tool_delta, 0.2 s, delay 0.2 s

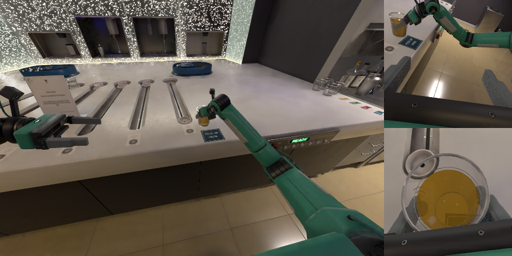R 75 417 659, -25 71 66, 94 0 35, 83. L -296 234 290, 94 22 27, 31 -14 -94, 110. Head -11 38. Camera 530, 0 62 79, 100 0 0

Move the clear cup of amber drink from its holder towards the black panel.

R449529470497499503494 L500500500500500500500
